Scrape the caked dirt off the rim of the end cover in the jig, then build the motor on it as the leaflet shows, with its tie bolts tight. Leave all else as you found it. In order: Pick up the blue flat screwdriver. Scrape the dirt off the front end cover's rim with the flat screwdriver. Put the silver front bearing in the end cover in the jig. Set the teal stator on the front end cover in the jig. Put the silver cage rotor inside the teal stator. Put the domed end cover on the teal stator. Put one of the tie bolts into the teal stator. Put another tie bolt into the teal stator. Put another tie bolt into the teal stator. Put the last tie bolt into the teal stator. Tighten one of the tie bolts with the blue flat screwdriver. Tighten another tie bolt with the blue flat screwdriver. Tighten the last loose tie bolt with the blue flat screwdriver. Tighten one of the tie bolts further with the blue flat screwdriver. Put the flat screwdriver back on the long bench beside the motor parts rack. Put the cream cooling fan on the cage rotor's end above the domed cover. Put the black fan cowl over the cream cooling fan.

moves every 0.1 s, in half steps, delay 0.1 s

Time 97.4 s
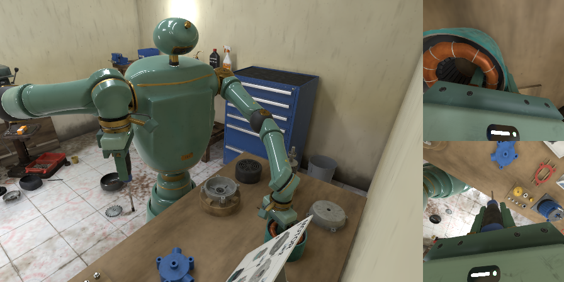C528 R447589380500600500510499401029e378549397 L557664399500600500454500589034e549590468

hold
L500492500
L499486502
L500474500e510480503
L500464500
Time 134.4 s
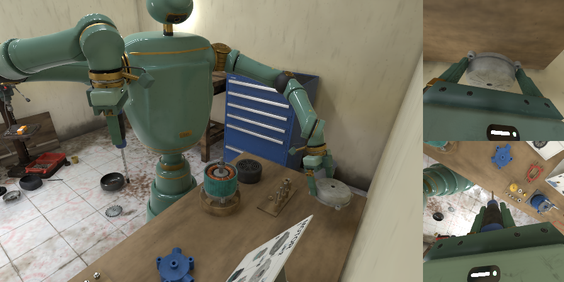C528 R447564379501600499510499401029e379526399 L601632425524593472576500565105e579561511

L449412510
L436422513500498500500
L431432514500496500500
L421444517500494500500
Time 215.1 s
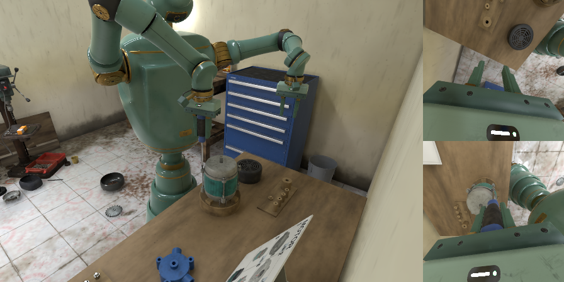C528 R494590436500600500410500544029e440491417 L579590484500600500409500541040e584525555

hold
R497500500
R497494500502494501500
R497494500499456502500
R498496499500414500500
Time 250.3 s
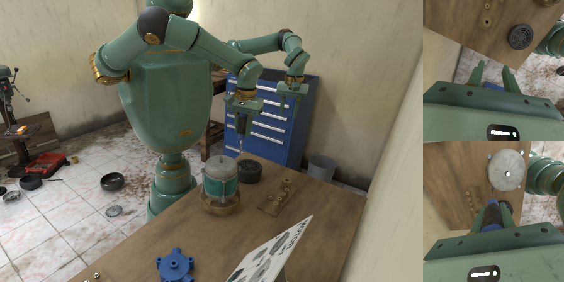C528 R528590442499600500405499531029e464507424 L579590483500600500409500541040e584525555

R492498501500386500500
R493500500500388500500
R492500497500388500500
R494500495500386500500
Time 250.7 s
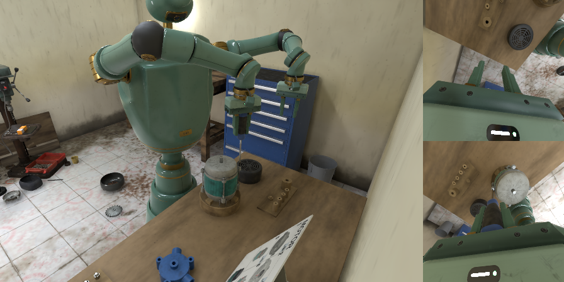C528 R527590442500600499416499446029e461516416 L579590484500600500409500541040e584525555

R495500496500388500500
R495500496500386500500
R496500495499386502500
R497500493499386502500
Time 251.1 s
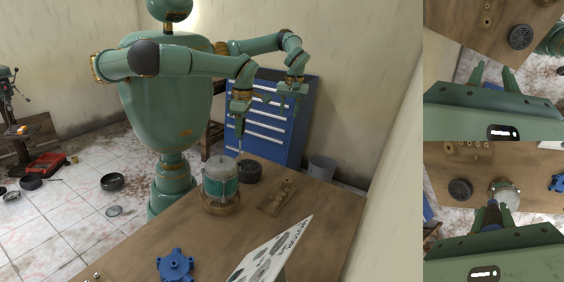C528 R526590441500600499486499401029e460526411 L579590483500600500409500541040e584525555

R500498493500388500500
R502498494500386500500
R504500495500386500500
R505500496500384500500
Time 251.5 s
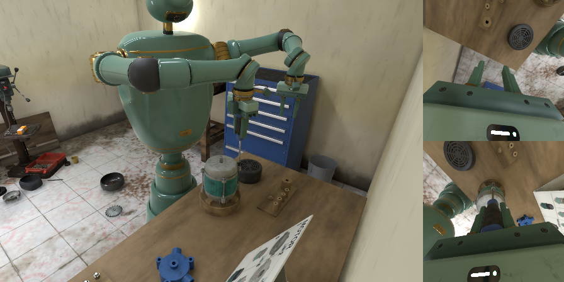C528 R526590440500600500567500426029e460535409 L579590483500600500409500541040e584525555

R504500498500386500500
R506500499498386499500
R506500499498386499500
R506500502500388500500
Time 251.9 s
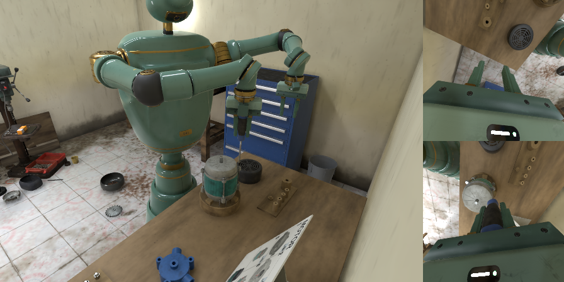C528 R527590439501600500600499503029e461544410 L579590483500600500409500541040e584525555

R505500504500386500500
R505500504500388500500
R504500505500388500500
R504498508501388498500
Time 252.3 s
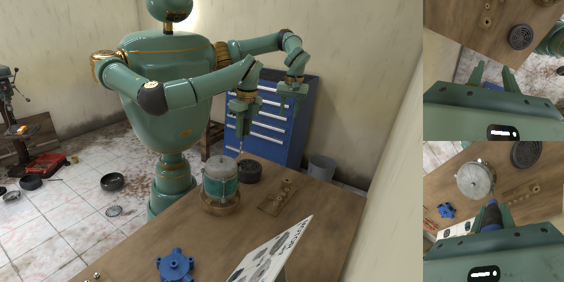C528 R528590439500600501570499571029e463550412 L579590483500600500409500541040e584525555

R501498508501384498500
R500500507500384500500
R500500507498386499500e505510506
R497500508500386500500e500498500
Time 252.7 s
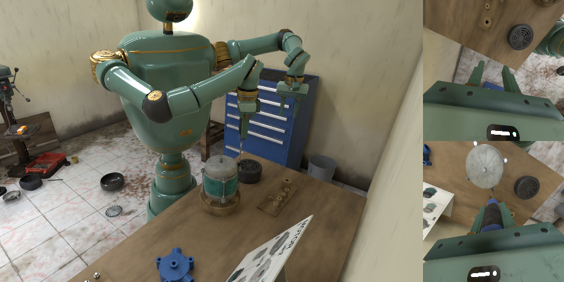C528 R529590440500600501479499598029e465557415 L579590483500600500409500541040e584525555

R495498506500386500500e500506503
R495498506500394500500
R496498505500434500500
R499500502500480500500
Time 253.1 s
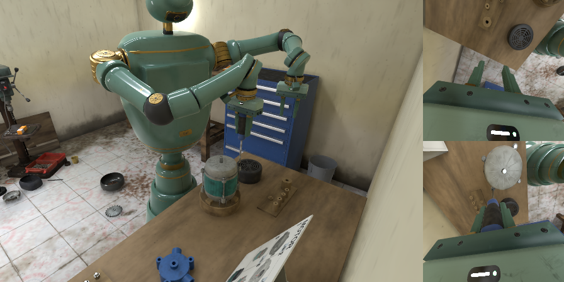C528 R528590441499600500422499562029e465559416 L579590484500600500409500541040e584525555

hold
R499498502500500500500
R499498502
R499504502
R500508500500506500500
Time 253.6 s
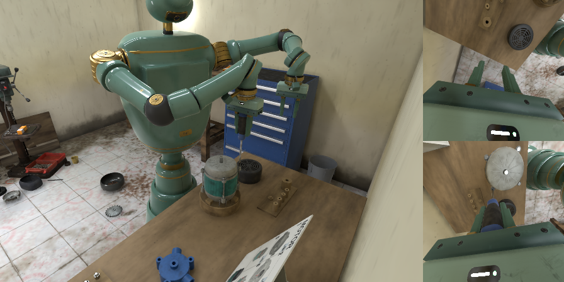C528 R528590442499600500419499559029e465560417 L579590484500600500409500541040e584525555

R501508498500544500500
R502508497500584500500
R502508494502602501500
R500508493502606501500
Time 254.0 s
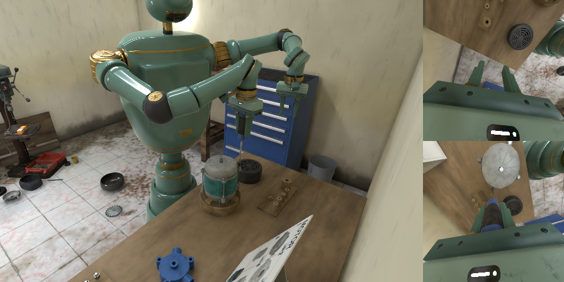C528 R529590441500600500450500587029e464555414 L579590484500600500409500541040e584525555

R499508494502604501500e494476488
R497508493500604503500e494476491
R496508495500606503500
R495508496502606501500
